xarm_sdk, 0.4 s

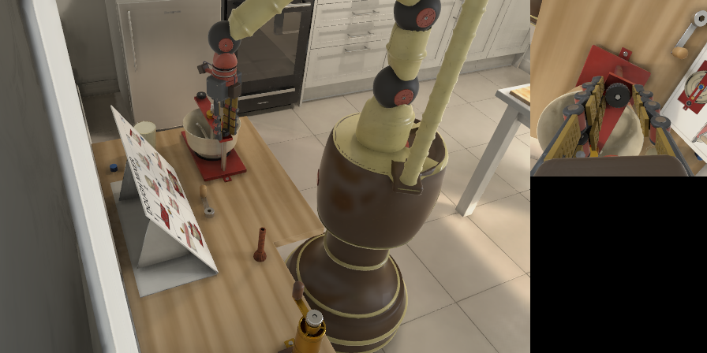R 510 127 166, -1 0 -100, 53 85 0, 36. Base. Camera 344 1164 912, 3 -75 -66, -99 -10 7
arm.set_servo_cartesian([509.7, 126.7, 165.9, -179.8, -0.4, 147.9])
arm.set_gripper_position(230)
base.move(0.0, 0.0, 0.0)

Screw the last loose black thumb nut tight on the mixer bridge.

arm.set_servo_cartesian([510.3, 125.3, 165.3, -179.8, -0.4, 179.1])
arm.set_gripper_position(0)
base.move(0.0, 0.1, 0.0)
